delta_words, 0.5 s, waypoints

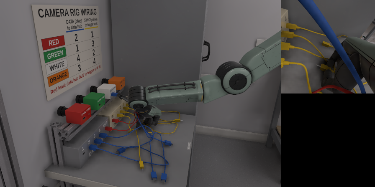R 13 513 907, -19 96 22, 67 -4 75, 0, tips 22 42 128, 25 68 131, 8 52 78, -13 50 70. Camera 512, 0 36 93, 100 0 0

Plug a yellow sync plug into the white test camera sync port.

R left 15 up 29 away 5 tipaway 1 ccw 2 tipleft 3 open 1t501505498i501494497m500501498r500503497
